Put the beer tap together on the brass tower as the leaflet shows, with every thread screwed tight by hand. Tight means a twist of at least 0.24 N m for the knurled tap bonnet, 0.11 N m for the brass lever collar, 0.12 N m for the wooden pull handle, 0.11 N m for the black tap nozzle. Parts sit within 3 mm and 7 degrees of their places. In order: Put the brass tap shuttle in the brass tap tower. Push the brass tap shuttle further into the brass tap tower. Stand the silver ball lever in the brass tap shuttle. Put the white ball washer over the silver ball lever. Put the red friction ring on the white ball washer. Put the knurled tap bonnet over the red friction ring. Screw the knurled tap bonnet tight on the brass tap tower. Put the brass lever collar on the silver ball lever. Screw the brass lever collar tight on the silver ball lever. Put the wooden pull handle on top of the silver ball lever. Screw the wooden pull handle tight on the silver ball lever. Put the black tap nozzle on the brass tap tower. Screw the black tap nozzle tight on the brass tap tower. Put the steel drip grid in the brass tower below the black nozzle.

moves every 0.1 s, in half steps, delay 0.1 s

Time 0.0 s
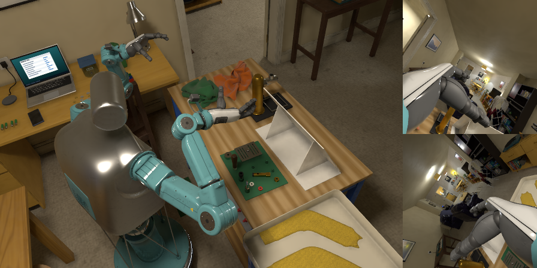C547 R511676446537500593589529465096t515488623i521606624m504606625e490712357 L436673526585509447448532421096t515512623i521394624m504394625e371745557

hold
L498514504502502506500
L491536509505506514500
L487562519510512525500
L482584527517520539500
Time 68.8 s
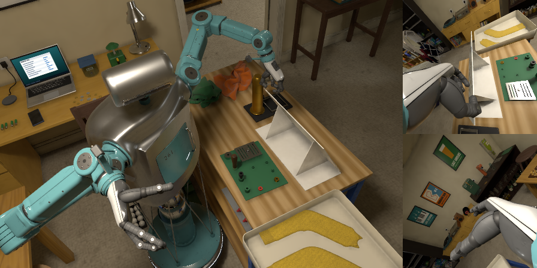C547 R466648325599500485486529405096t515488623i521606624m504606625e364675334 L550733513477597501423482561016t517475606i517432607m506457574e485677569

L498536396
L497538398498502500500
L499542400496502498500
L497544400496504496500
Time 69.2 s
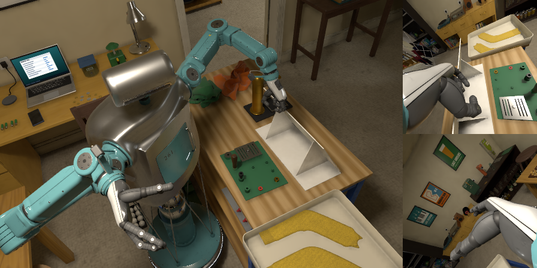C547 R466648325599500485486529405096t515488623i521606624m504606625e364675334 L549741490475597501425480563016t517475606i517432607m506457574e501687565

L495548401498504494500
L491552403499502490500
L487558407499502488500
L480562412499502486500
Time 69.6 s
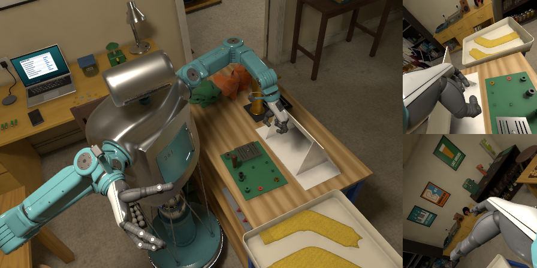C547 R466648325599500485486529405096t515488623i521606624m504606625e364675334 L548751469479598500425484565016t517475606i517432607m506457574e515706554

L476566418499504486500
L469570424499504486500
L463576431501502484500
L458582439499502484500
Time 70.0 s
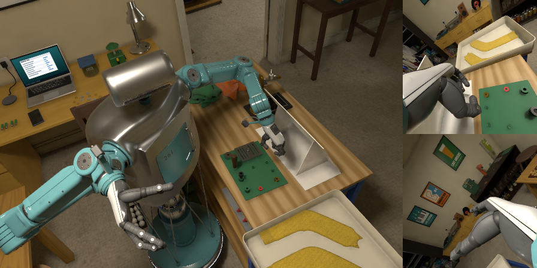C547 R466648325599500485486529405096t515488623i521606624m504606625e364675334 L544765452488599500426491566016t517475606i517432607m506457574e522722541

L458586445499502486500
L461586453499502488500
L473582464501502492500
L483572479500502494500e483534479
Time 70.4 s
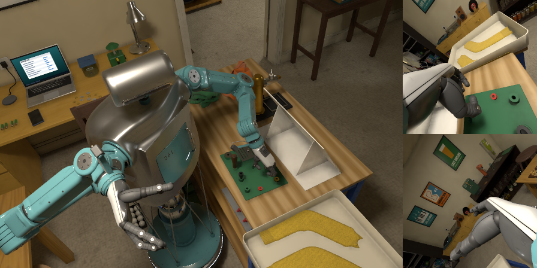C547 R466648325599500485486529405096t515488623i521606624m504606625e364675334 L535783440498600500426498567016t517475606i517432607m506457574e519737530

L495554492
L498536500
hold
L500504500
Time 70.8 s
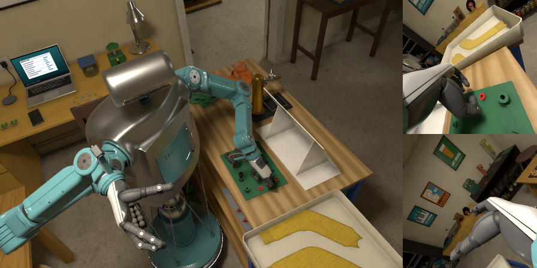C547 R466648325599500485486529405096t515488623i521606624m504606625e364675334 L533795437500600500427500568016t517475606i517432607m506457574e516742527

hold
hold
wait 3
L500518500
L500536500
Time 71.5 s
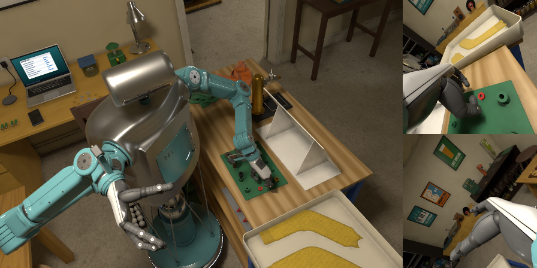C547 R466648325599500485486529405096t515488623i521606624m504606625e364675334 L533796437500600500427500568016t517475606i517432607m506457574e516743527

L498544500
L500540500
L500532500
L500524500
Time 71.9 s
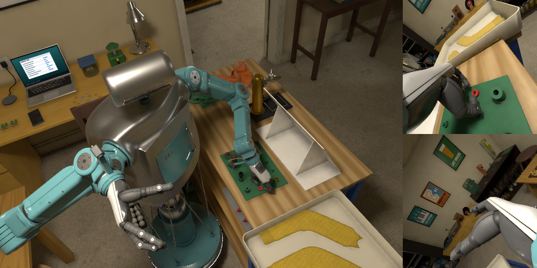C547 R466648325599500485486529405096t515488623i521606624m504606625e364675334 L533804437500600500427500568016t517475606i517432607m506457574e514745526

L500514500
hold
hold
L500500500
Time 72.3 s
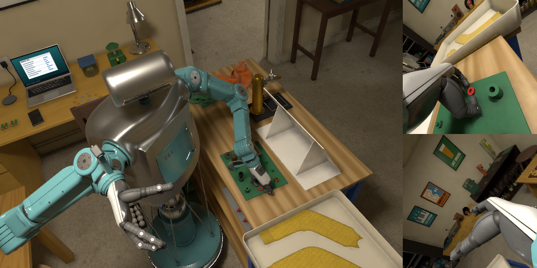C547 R466648325599500485486529405096t515488623i521606624m504606625e364675334 L533807437500600500427500568016t517475606i517432607m506457574e513747526

hold
Lt500495500i500505500
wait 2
Li500505500
Lt500498500i500505500
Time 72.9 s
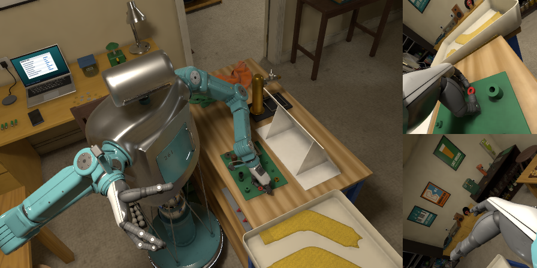C547 R466648325599500485486529405096t515488623i521606624m504606625e364675334 L533807437500600500427500568009t517471606i518436608m506457574e513747526

hold
Lt500502500i500501500
Lt500499499i500502499m500500499
Lt501497499i501503498m500500497
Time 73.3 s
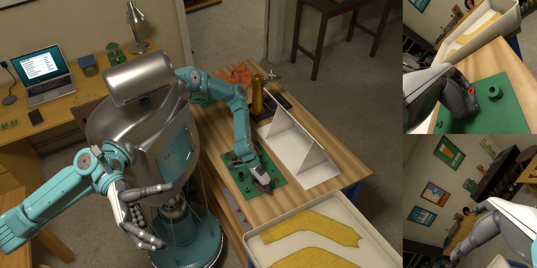C547 R466648325599500485486529405096t515488623i521606624m504606625e364675334 L533807437500600500427500568008t517471606i518439608m506457574e513747526

hold
Lt501496499i501504499m500500497
Lm500500497
Li501505499m500500497
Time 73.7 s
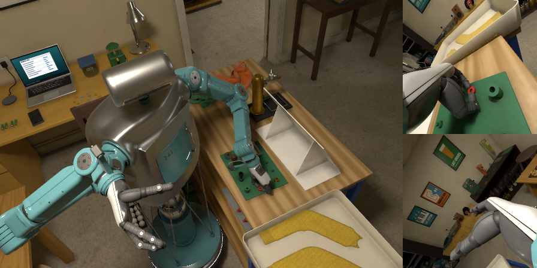C547 R466648325599500485486529405096t515488623i521606624m504606625e364675334 L533807437500600500427500568006t518469606i518439608m506456570e513747526

Lm500500497
Lm500500497
hold
L500496500i500505497m500500497
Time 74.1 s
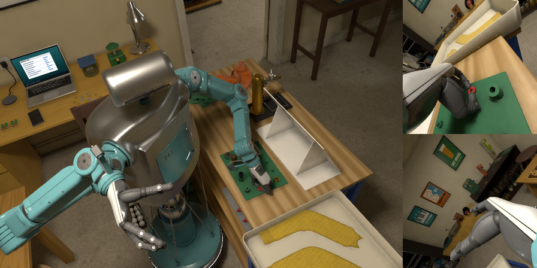C547 R466648325599500485486529405096t515488623i521606624m504606625e364675334 L533807437500600500427500568005t518468606i519439608m506456566e513747526

L500492500
L500484500
L500478500t499497498m500499498
L500478498
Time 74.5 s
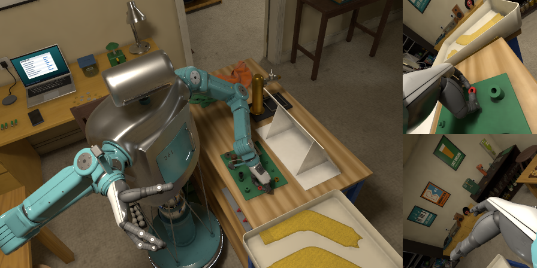C547 R466648325599500485486529405096t515488623i521606624m504606625e364675334 L533805437500600500427500568005t518468607i518440608m506456564e513746526

L500480498
L500486500
hold
L500500500
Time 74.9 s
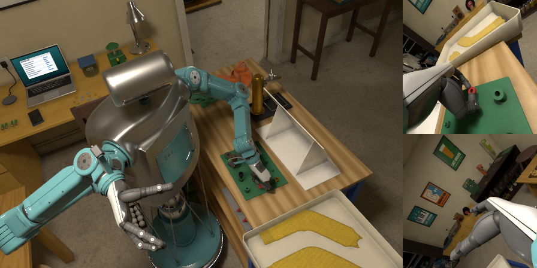C547 R466648325599500485486529405096t515488623i521606624m504606625e364675334 L533801437500600500427500568006t518468607i518440608m506455563e514745527

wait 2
L500478500
L504454504500498502500
L513432519500496504500e525462520
L523422536499494508500
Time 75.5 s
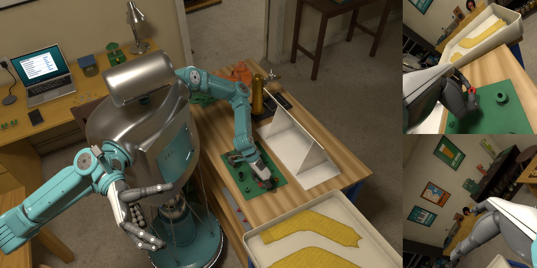C547 R466648325599500485486529405096t515488623i521606624m504606625e364675334 L534796437500600500426500568006t518468607i518440608m506455563e515743527

L534418551501494510500
L540418559501494512500
L540418563501492514500
L539420565501492516500
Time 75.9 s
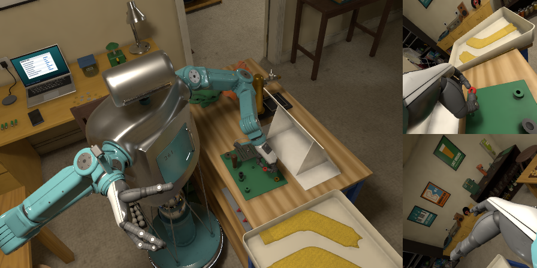C547 R466648325599500485486529405096t515488623i521606624m504606625e364675334 L540779447493600500424495564006t517468607i518440608m506455563e520731536

L535422569501492516500
L531422572503492514500
L527424576503490514500
L522428578503490514500
